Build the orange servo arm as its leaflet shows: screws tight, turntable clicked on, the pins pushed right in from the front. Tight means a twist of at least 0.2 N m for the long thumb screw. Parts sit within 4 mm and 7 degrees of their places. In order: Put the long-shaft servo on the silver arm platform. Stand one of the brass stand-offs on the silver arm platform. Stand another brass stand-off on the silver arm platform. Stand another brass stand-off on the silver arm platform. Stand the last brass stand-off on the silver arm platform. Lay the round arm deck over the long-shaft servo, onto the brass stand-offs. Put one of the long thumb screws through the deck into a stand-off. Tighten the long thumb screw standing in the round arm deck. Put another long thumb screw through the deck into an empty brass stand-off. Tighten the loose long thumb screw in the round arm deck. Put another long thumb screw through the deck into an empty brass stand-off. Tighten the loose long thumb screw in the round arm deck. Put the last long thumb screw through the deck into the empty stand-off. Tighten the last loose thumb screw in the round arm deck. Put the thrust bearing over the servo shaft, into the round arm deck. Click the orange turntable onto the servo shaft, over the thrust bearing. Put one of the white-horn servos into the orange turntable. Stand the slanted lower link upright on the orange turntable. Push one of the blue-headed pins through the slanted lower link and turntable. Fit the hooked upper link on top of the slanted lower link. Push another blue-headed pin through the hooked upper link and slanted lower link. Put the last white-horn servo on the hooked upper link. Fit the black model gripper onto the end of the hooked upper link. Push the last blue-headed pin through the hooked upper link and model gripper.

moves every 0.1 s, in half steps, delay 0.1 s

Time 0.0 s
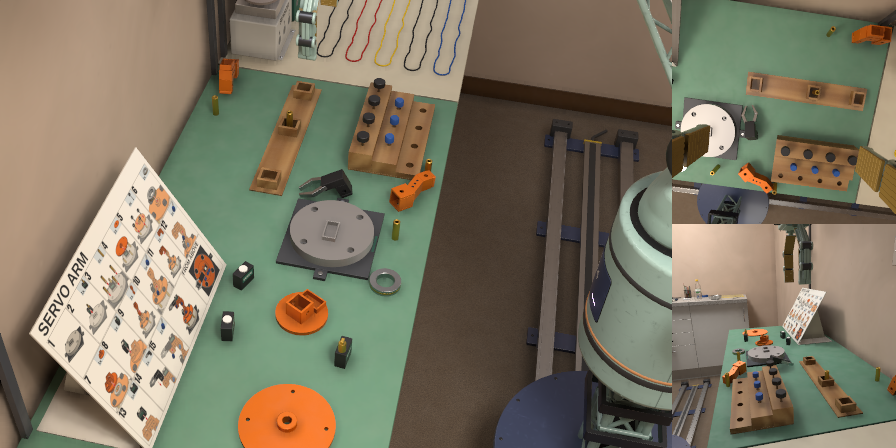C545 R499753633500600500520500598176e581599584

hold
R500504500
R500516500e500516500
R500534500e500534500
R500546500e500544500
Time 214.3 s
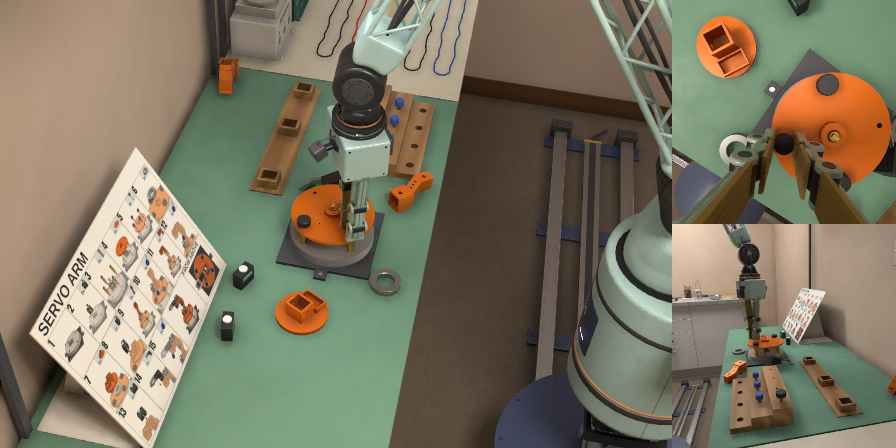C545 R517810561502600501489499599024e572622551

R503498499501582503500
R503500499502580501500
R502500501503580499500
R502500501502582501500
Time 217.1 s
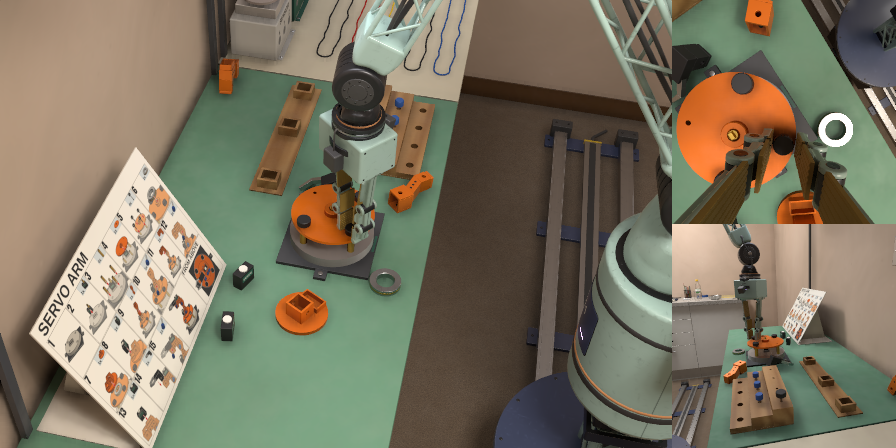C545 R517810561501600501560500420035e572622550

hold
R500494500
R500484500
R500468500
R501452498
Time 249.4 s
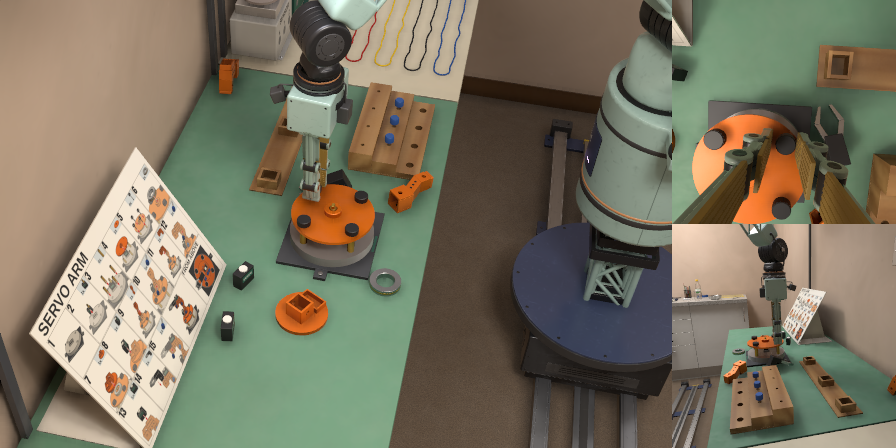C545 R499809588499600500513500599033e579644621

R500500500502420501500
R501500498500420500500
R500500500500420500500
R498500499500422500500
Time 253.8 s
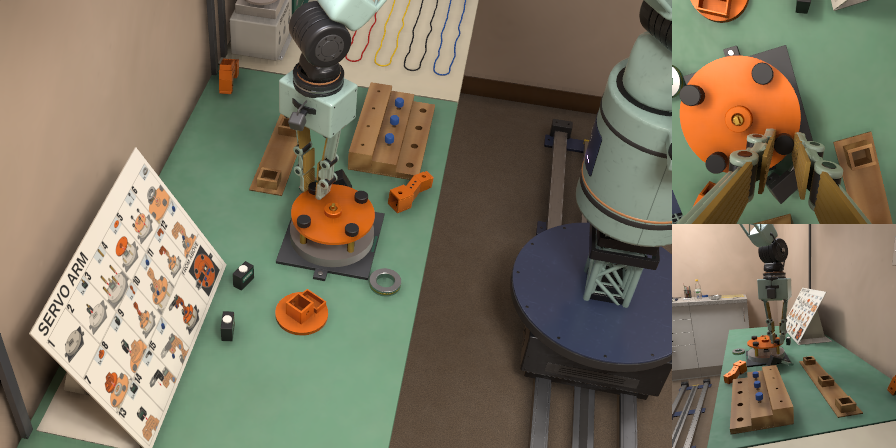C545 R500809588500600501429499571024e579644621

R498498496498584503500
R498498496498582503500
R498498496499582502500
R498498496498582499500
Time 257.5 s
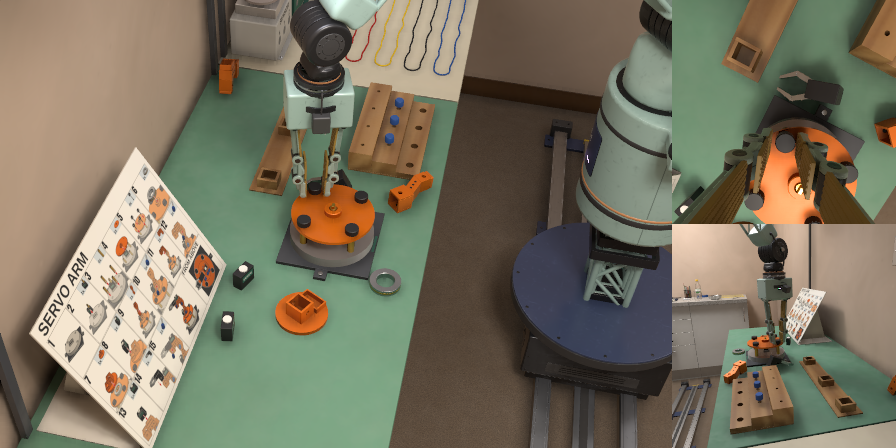C545 R499809588499600500596501528033e580644621

R499500502501420498500
R499500502500420500500
R500500500500420500500
R500500500502420501500
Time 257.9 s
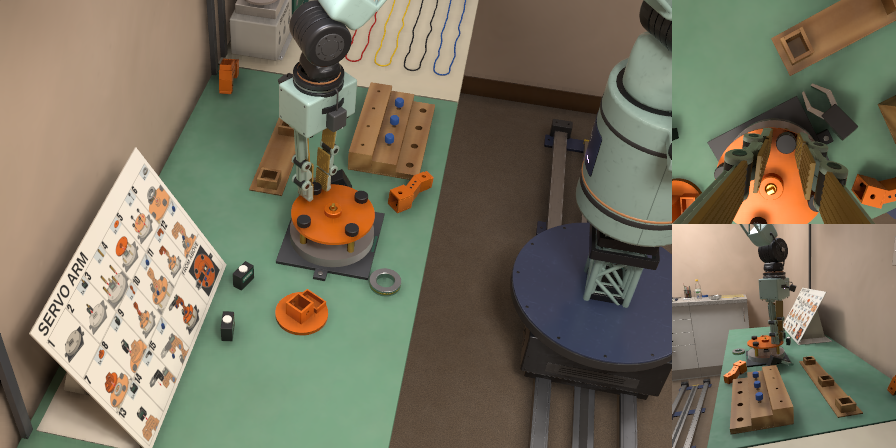C545 R499809588499600500562501578033e579644621

R500500500502420501500
R500500500500420500500
R500502500500420500500
R500502500500420500500
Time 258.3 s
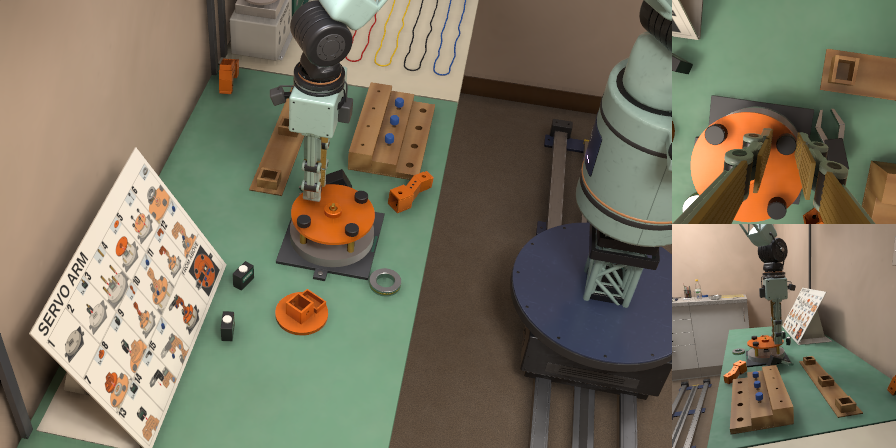C545 R499809587499600500506500600033e579644621

R500500500502420501500
R500500500502420501500
R500500500502420501500
R499500502500420500500
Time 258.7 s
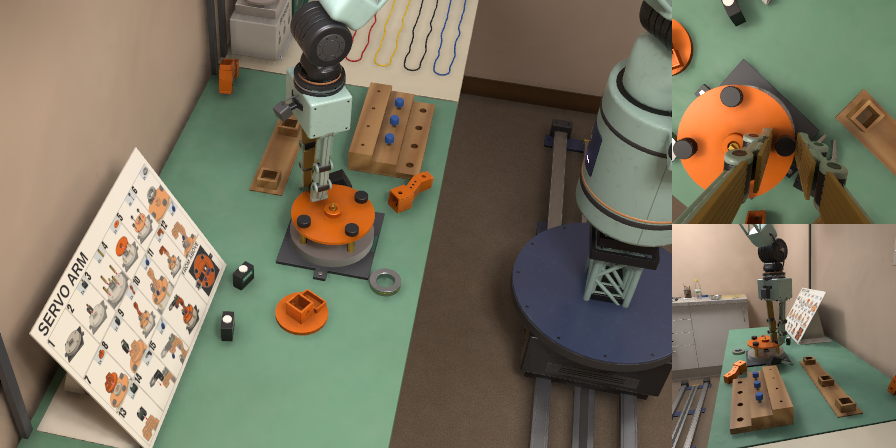C545 R499809587499600500447499585033e580644621

R500498500501420498500
R498500499503420499500
R499500497502420501500
R500500500500420500500
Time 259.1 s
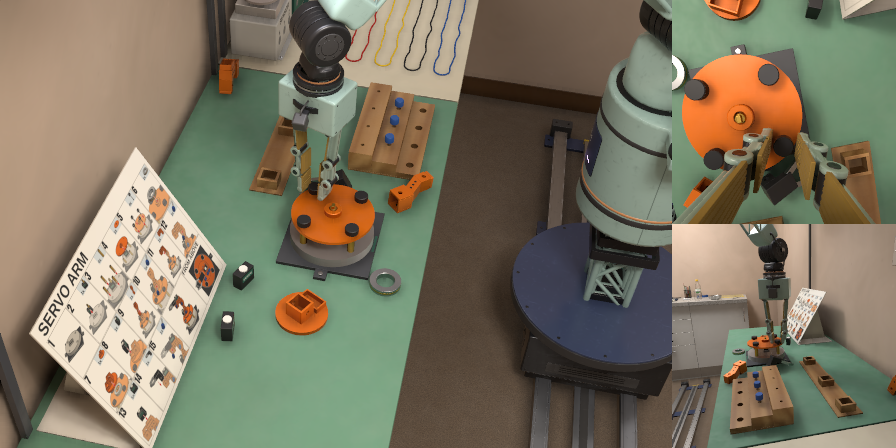C545 R499809587499600500408499538033e579644621

R502498501500420500500
R500500500500420500500
R500500500500420500500
R499500502502420501500
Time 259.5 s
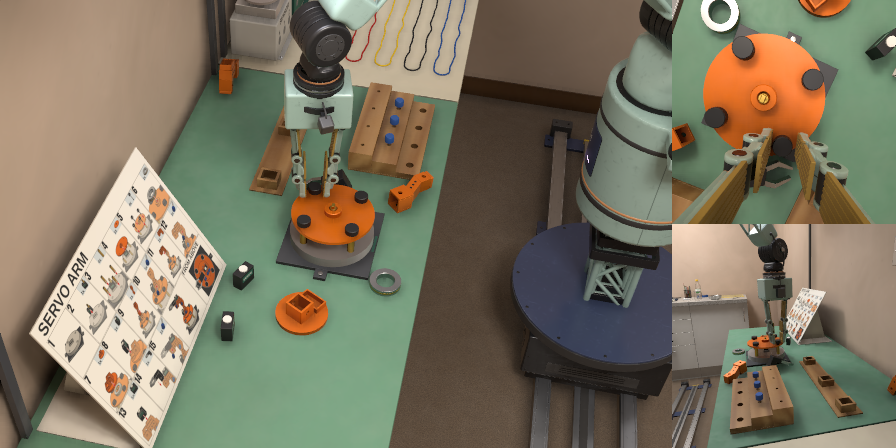C545 R499809588499600500403499478033e579644621

R500500500502420501500
R501500498500420500500
R500500500500420500500
R499500502500420500500
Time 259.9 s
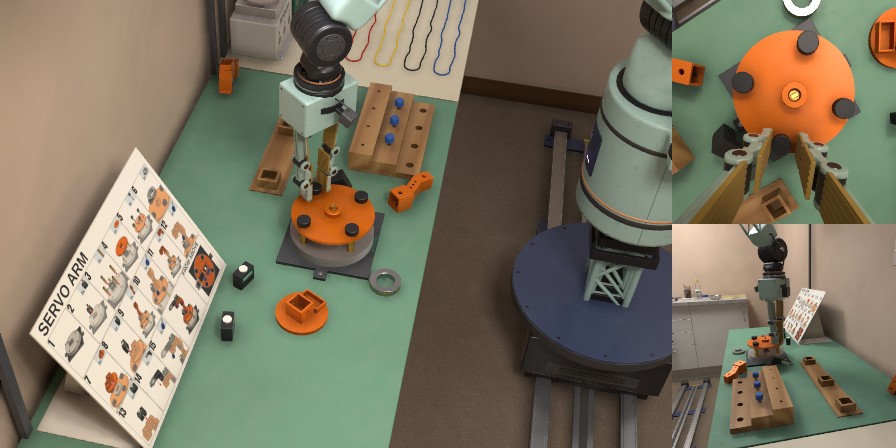C545 R499809588499600500433499425033e579644621

R499500502502420501500
R500500500502420501500
R503500499500422500481
R502500501500434500500
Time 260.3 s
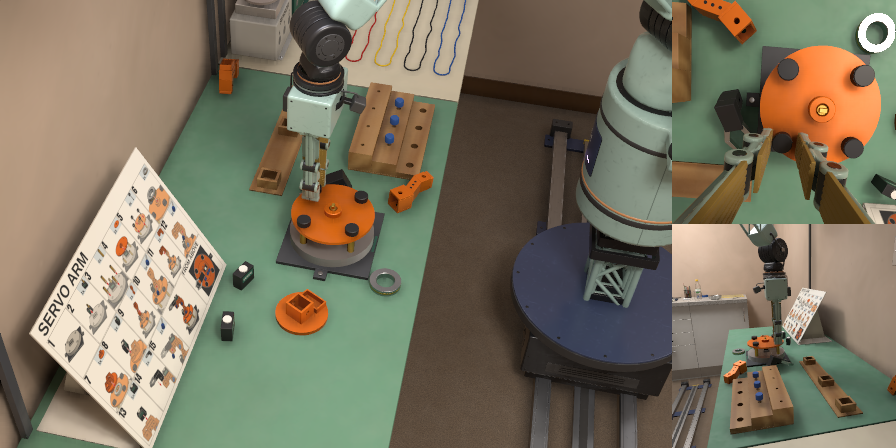C545 R499809588499600500489500401033e580644621

R499500502500452500500
R499500497500474500500
hold
R499500497500500500500
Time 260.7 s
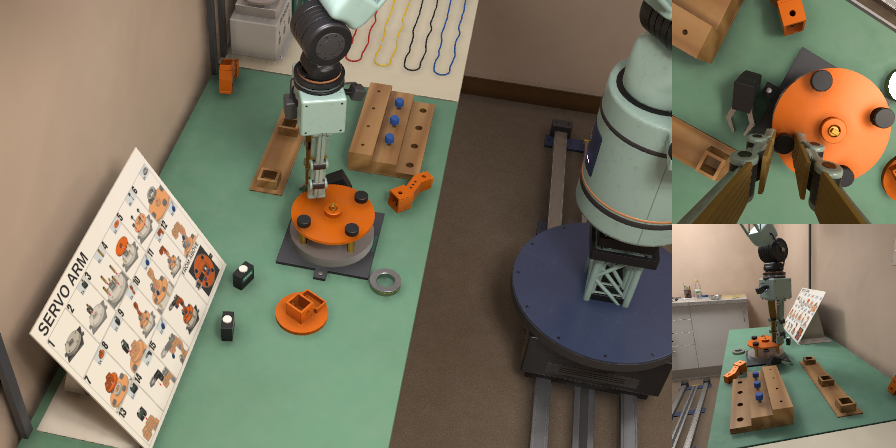C545 R499809589499600500520500402024e579644621

hold
hold
R499500497500522500500
R498500496500556500500
R498500496500576500500
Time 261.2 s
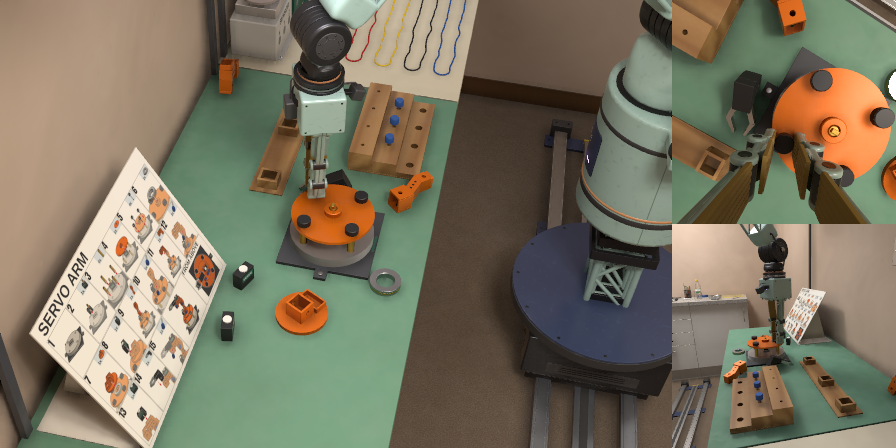C545 R499809589499600500508500400024e579644621

R498500496499582502500
R499500497499582502500
R500500496497582501500
R500500496498582499500
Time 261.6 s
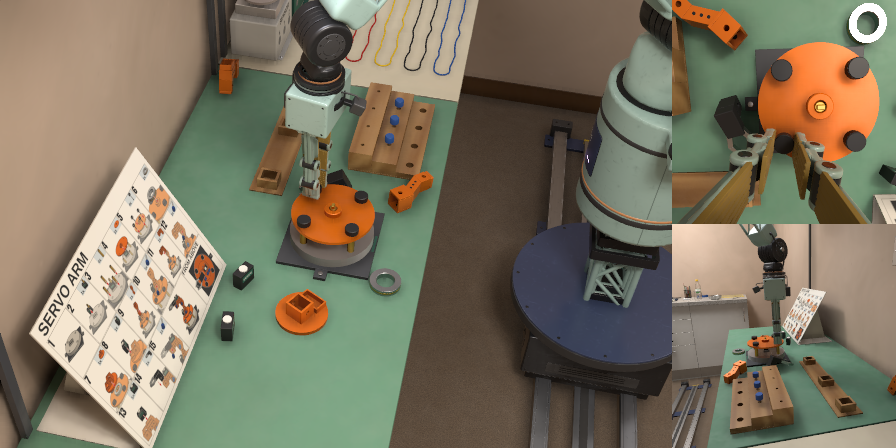C545 R500809589499600501450500414024e580644621

R500500496497584501500
R500500496497584501500
R500500496497582501500
R499500494497582501500
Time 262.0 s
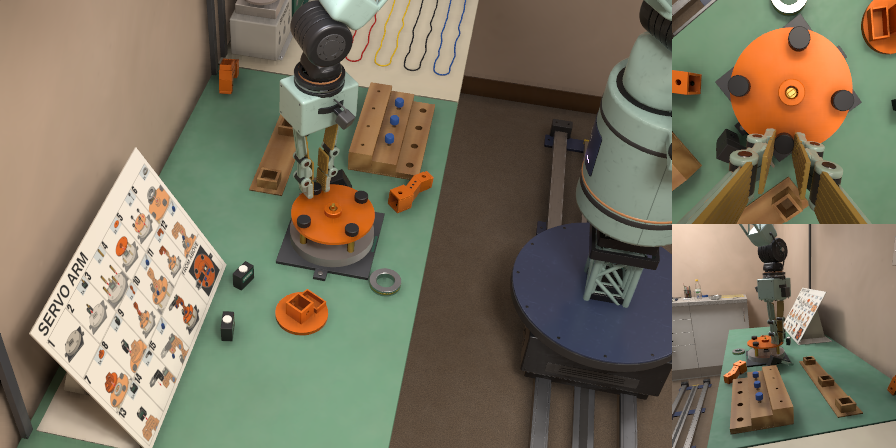C545 R500809589499600501409500459024e580644621

R499500494497582501500
R499500494497582501500
R499500494497582501500
R499500494496584502500
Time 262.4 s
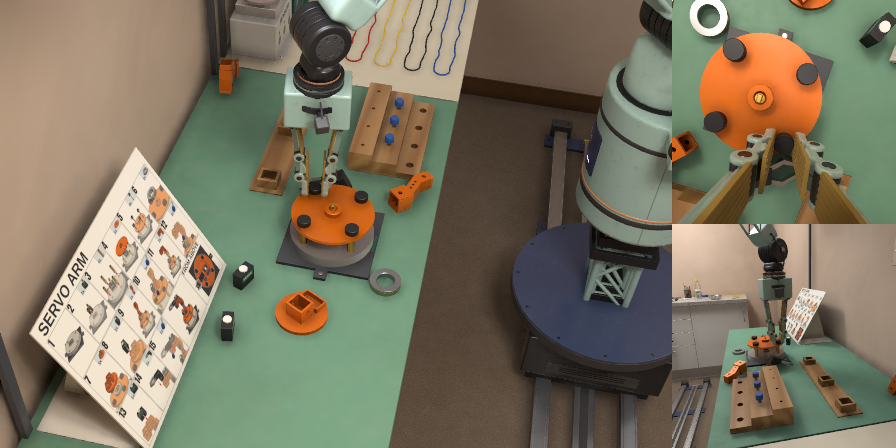C545 R500809588500600501402499519024e579644621

R499500494496584502500
R499500494497582501500
R499500494497582501500
R499500494497582501500
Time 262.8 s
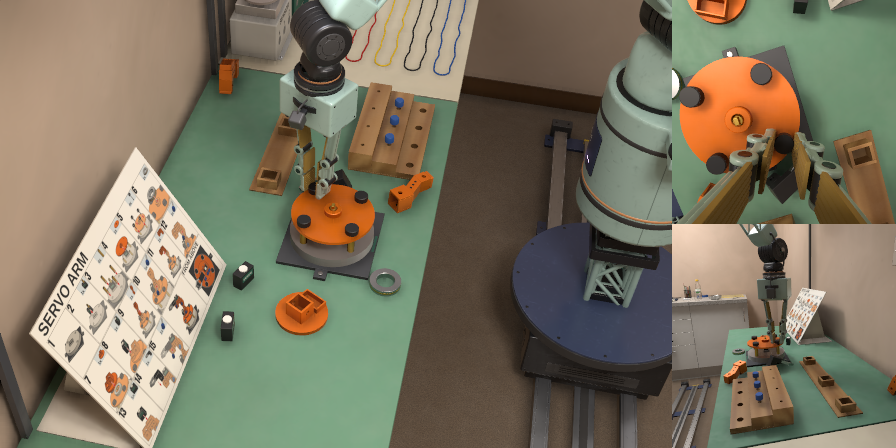C545 R500809588500600501431499572024e579644621

R499500494497584501500
R499500494497582501500
R498500496497582501500
R498500496497582501500
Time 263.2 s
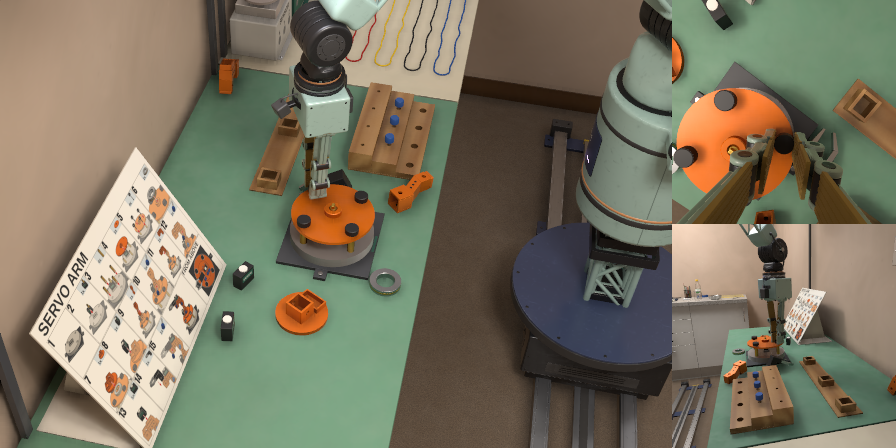C545 R499809588499600501485499599024e579644621

R496500495497584501500
R498500496497584501500
R498500496497582501500
R498500496497582501500
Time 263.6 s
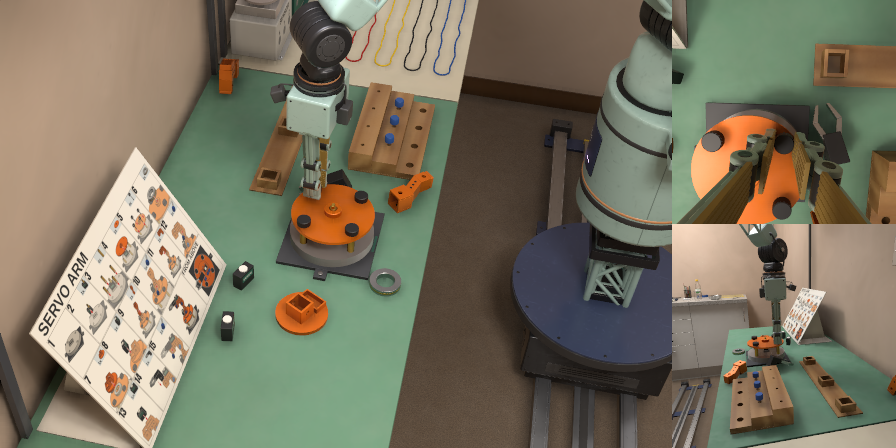C545 R499809588500600501545499589024e579644621

R498500496496582502500
R498500496496582502500
R498500496496584502500
R499500497496584502500
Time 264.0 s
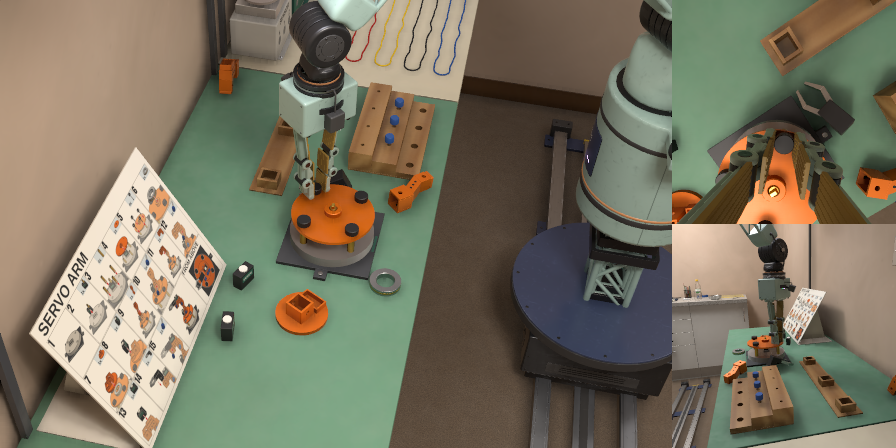C545 R499809588500600501588500547024e579644621

R499500497496582502500
R499500497499582502500
R498500496499582502500
R499500497499582502500
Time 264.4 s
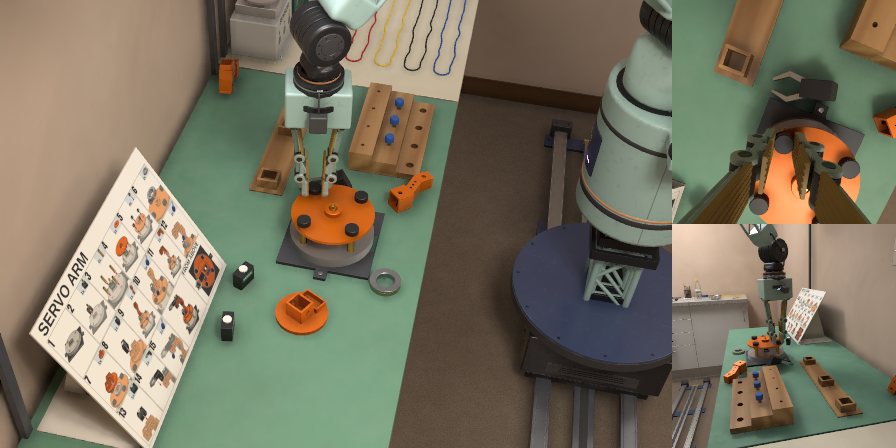C545 R499809588500600501599501487024e579644621

R499500497497584501500
R499500497497584501500
R499500497497576501515
R499498497499558502509
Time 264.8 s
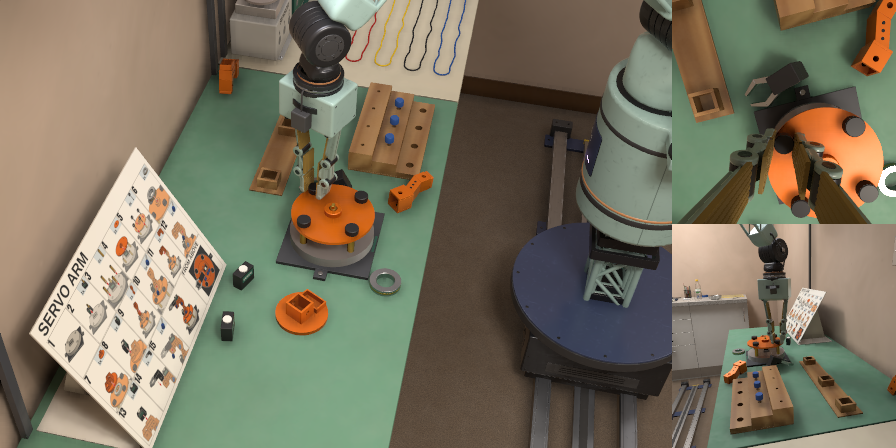C545 R499809589500600500574501432024e579644621

R499498497499536502500
R499500497500516500500
hold
R500500500
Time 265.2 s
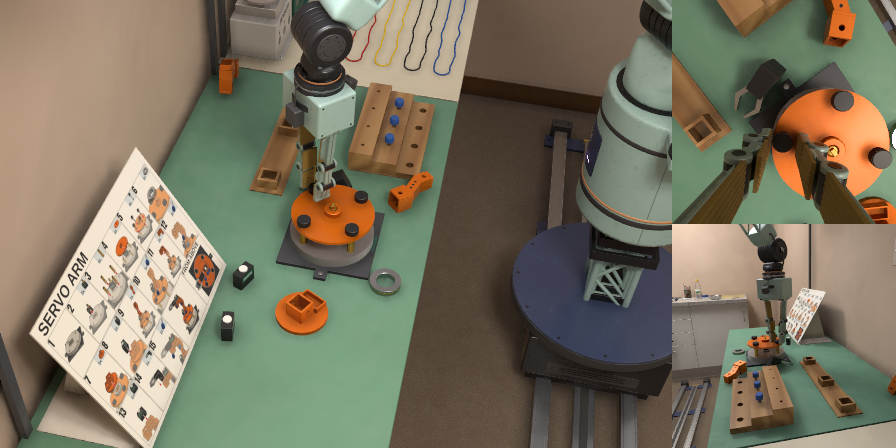C545 R499809588499600500557501418034e579644621

hold
hold
hold
R500502500500468500500
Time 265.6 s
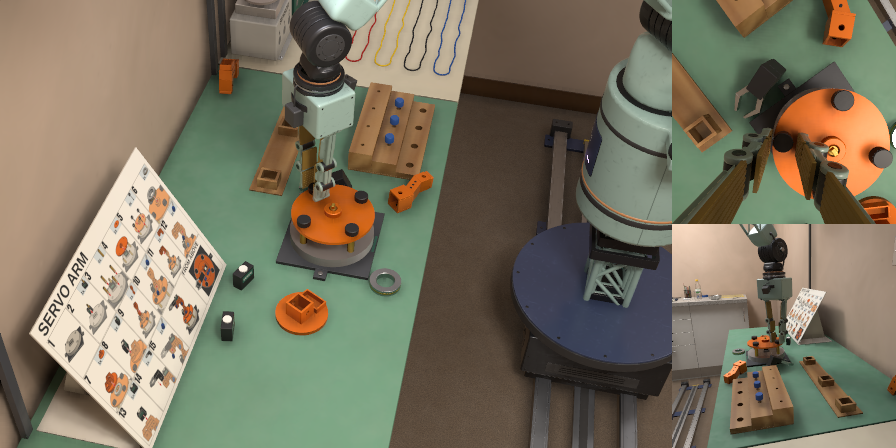C545 R499809588499600500557501418034e579644621

R500502500500432500500
R500500500500420500500
R501500498500420500500
R501500498500420500500
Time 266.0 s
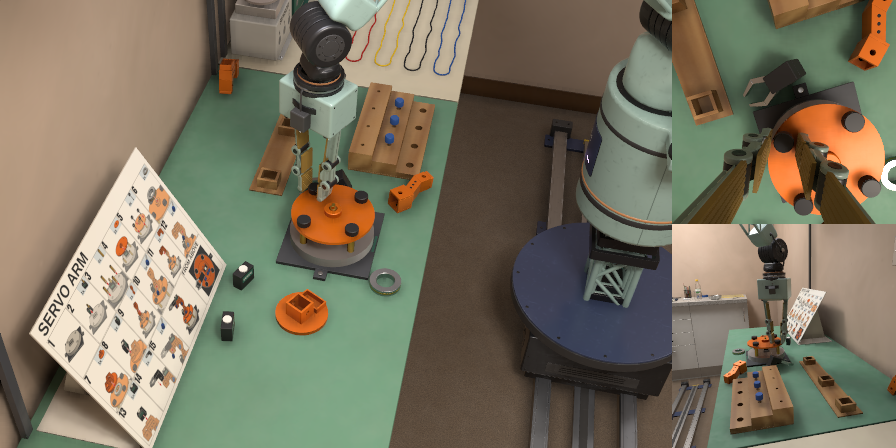C545 R499809588499600500588501453034e579644621

R500500500500420500500
R499500502500420500500
R500500500502420501500
R500500500502420501500
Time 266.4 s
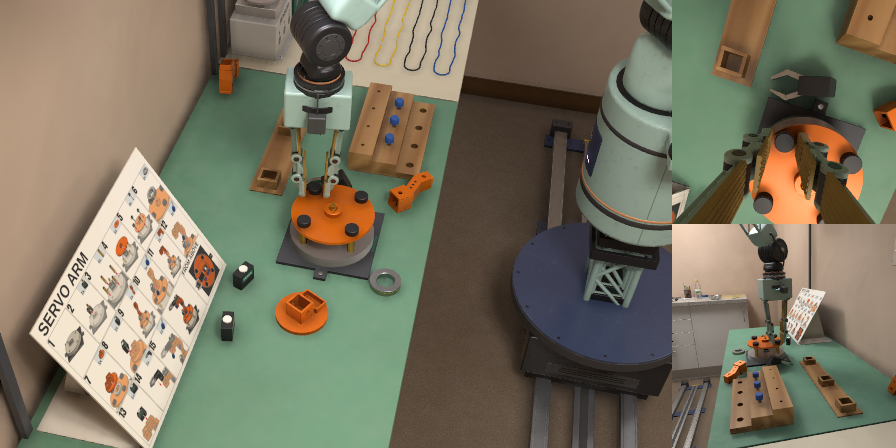C545 R499809588499600500599501513034e579644621

R500500500500420500500
R497500501500420500500
R500500500500420500500
R500500500502420501500
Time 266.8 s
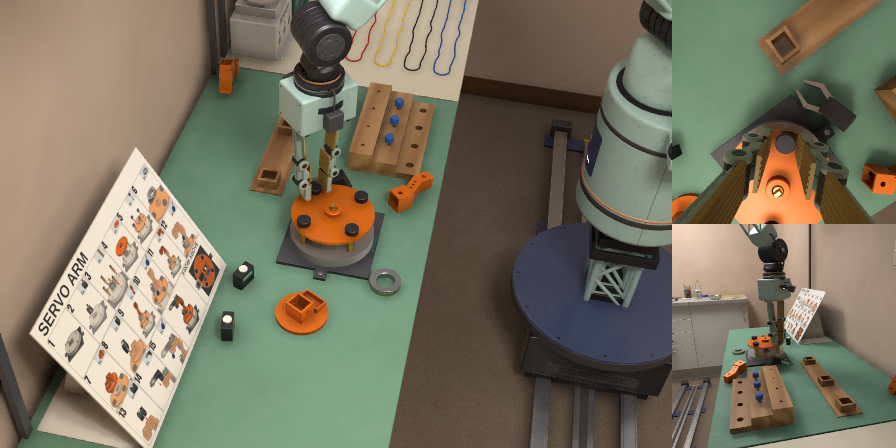C545 R499809588499600499573501568034e579644621

R500500500502420501500
R499500497503420499500
R498500499501420498500
R498502499500420500500
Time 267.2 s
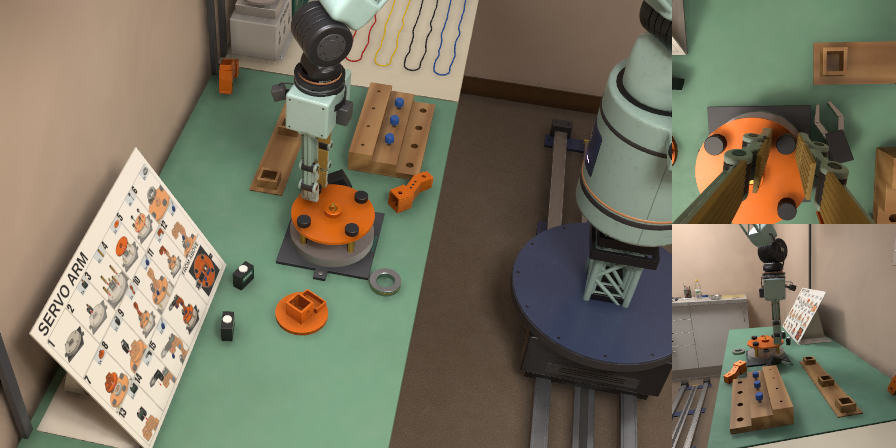C545 R499809587499600500521500598034e579644621

R499500502500420500500
R502498501502420501500
R500500500502420501500
R501500498500420500500
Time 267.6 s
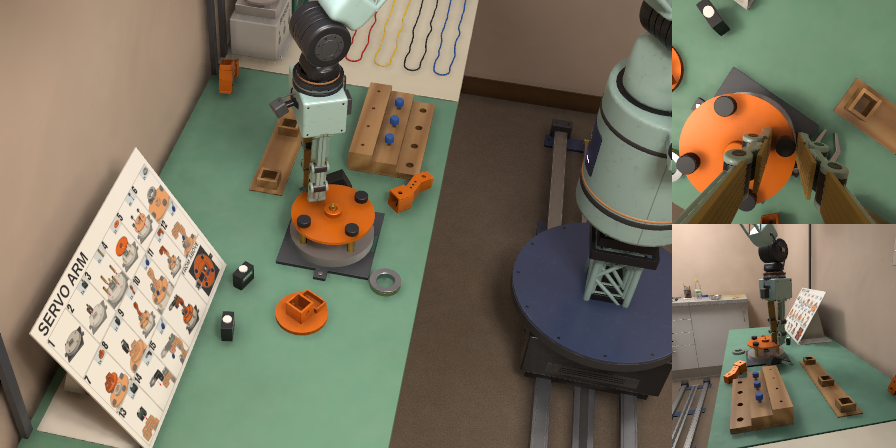C545 R499809587499600500460500592034e579644621

R500502500500420500500
R502502501500420500500
R502500501502420501500
R500500500502422501500
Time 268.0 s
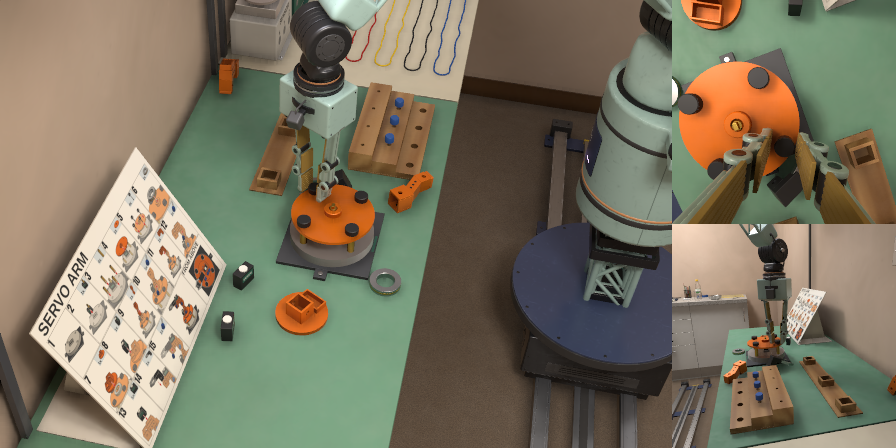C545 R499810588499600499414499552034e579644621

R501500498502420501500
R501500498501420498500
R501500498501420498500
R498500499500420500500
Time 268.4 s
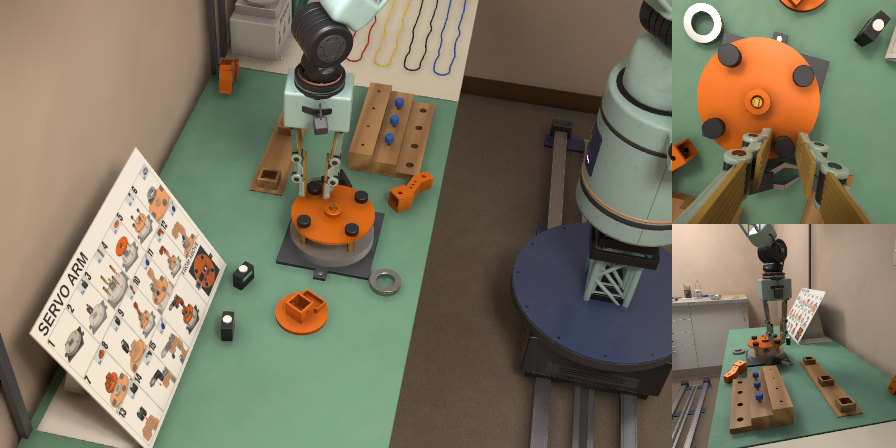C545 R500809587499600500400499493034e579644621

R500498500500420500500
R499498502502420501500
R499500502502420501500
R502502501500420500500
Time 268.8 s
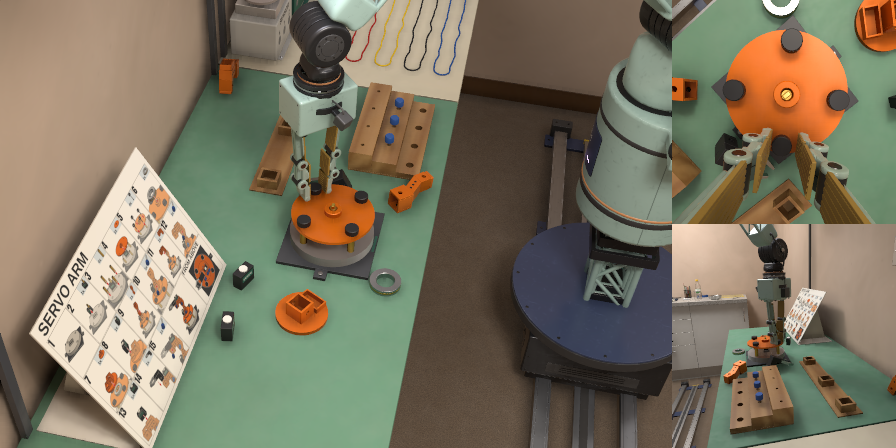C545 R499809588499600500423499437034e579644621

R502502501500420500500
R500500500500422500500
R500498500500422500500
R499500502502420501481
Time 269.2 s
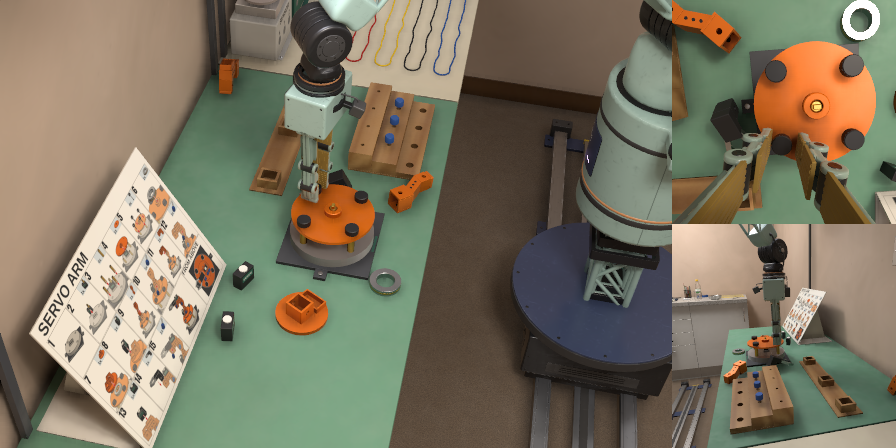C545 R499809588499600500473499404034e579644621

R499500502502432501500
R498500499500454500500
R498500499500474500500
hold
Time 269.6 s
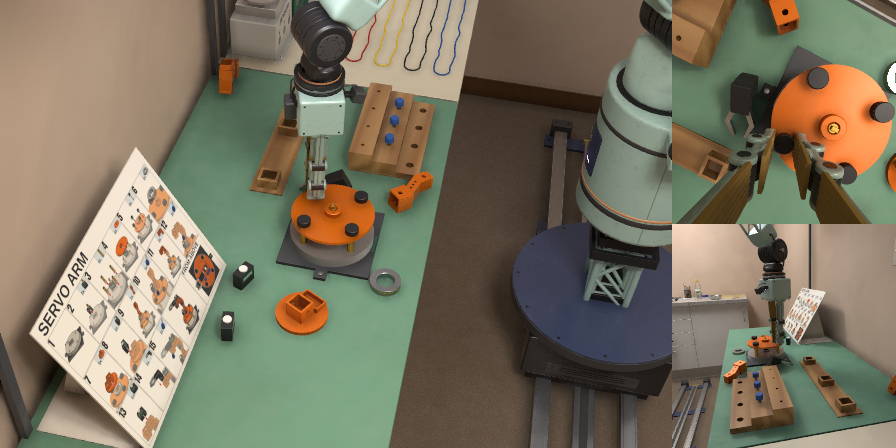C545 R499810589499600500517500402025e579644621

hold
hold
hold
R500500496500534500500
R500500496498568499500
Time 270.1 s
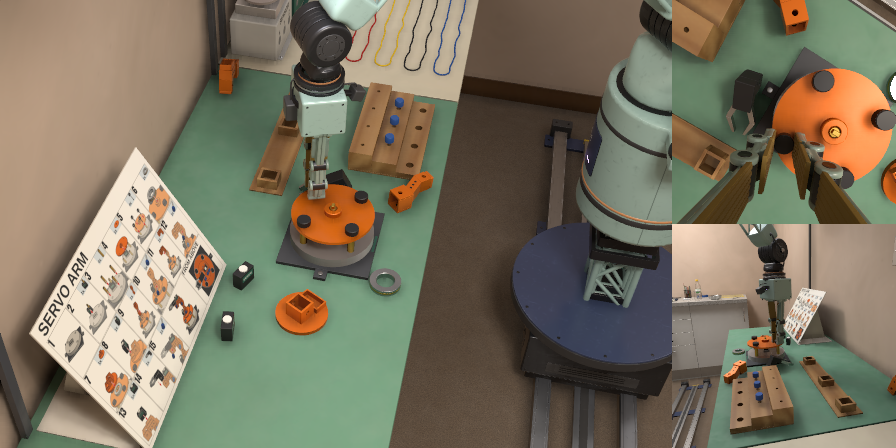C545 R499810589499600500517500401024e579644621

R500500496497582501500
R500500496497582501500
R499500494497580501500
R499500494498580499500
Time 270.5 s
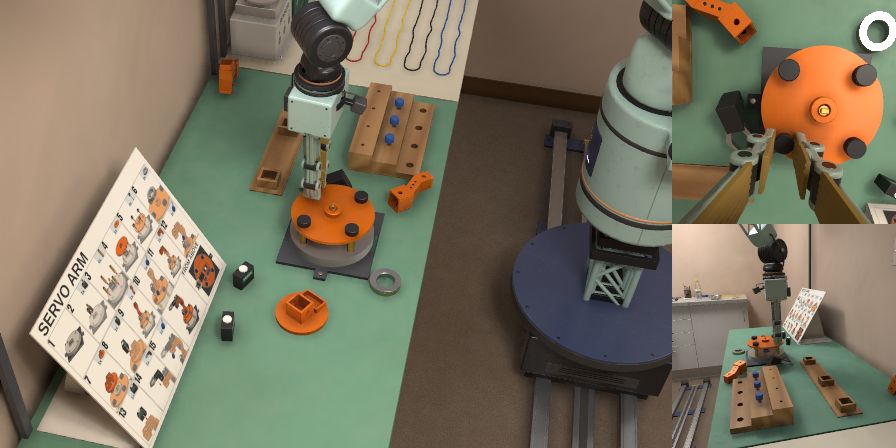C545 R500810589499600501458500409024e579644621

R499500494497582501500
R499500494497582501500
R499500494497582501500
R499500494497582501500
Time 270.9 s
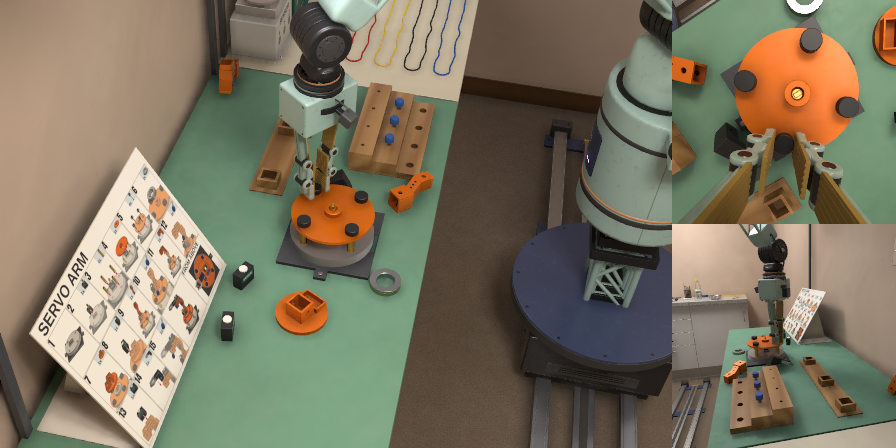C545 R500810589499600501414500449024e579644621

R499500494496582502500
R499500494496580502500
R499498494496580502500
R497498493497582501500
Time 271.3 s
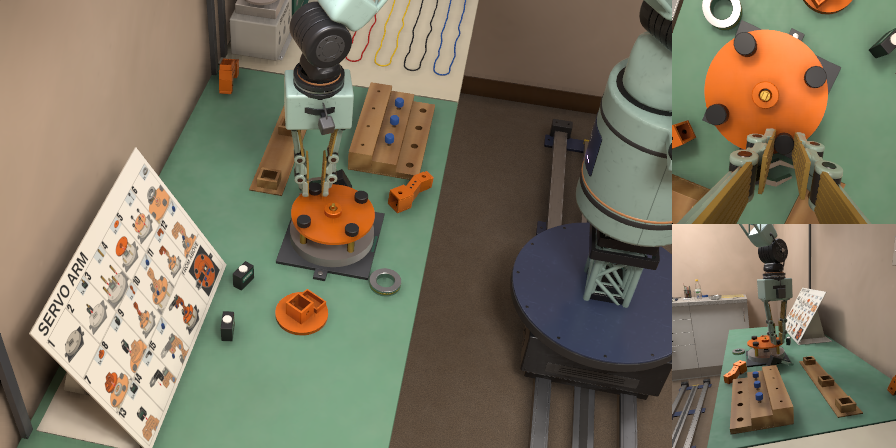C545 R500810588500600501400499507024e579644621

R496498495497582501500
R496498495497582501500
R496496495497582501500
R496496495498582503500
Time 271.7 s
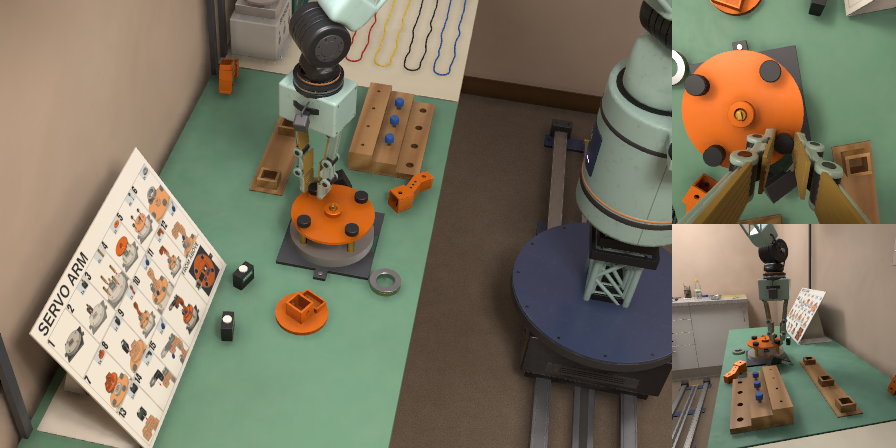C545 R500810588500600501422499563024e579644621

R496496495498580503500
R498498496498582503500
R498498496497582501500
R498498496497582501500
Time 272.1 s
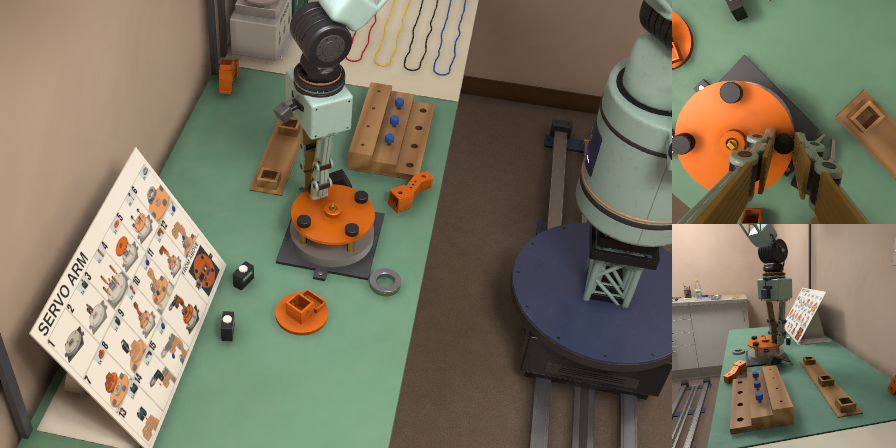C545 R500810588499600501472499596024e579644621

R498498496497582501500
R498498496497582501500
R498498496497582501500
R498496496497582501500
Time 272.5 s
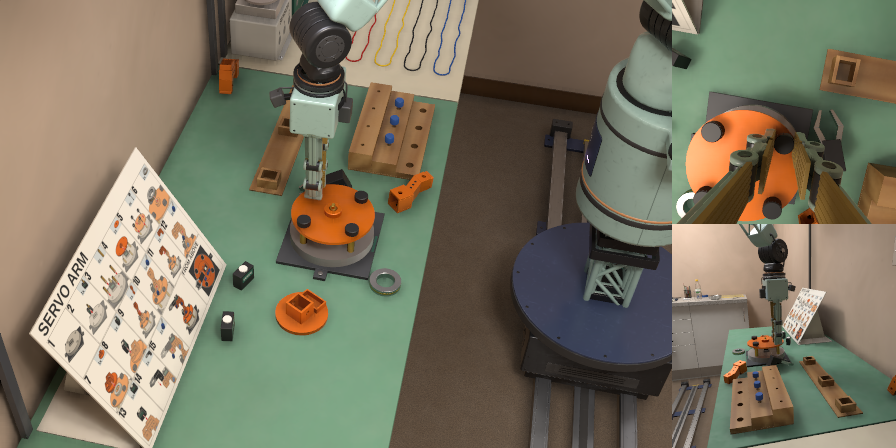C545 R499810588500600501532499595024e579644621

R498496496498580503500
R497496498498580503500
R498498499497582501500
R498498499496582500500
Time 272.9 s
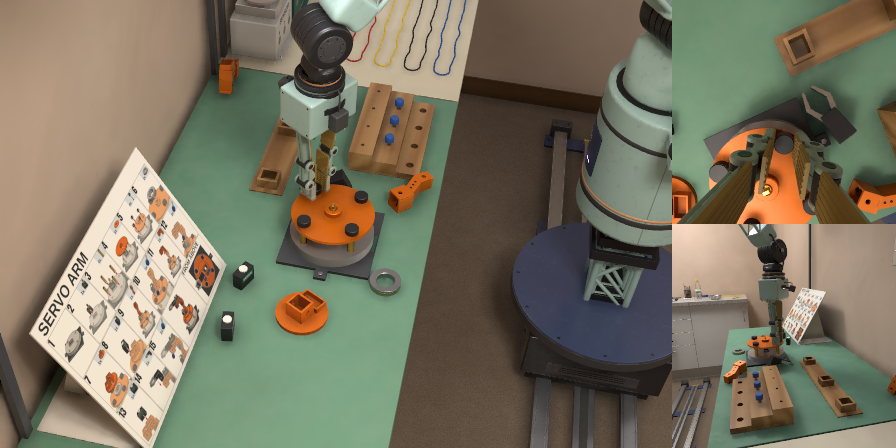C545 R499810588499600501580500560024e579644621

R499498497497582501500
R499498497501582503500
R498498499501578503500
R498498499499562502500
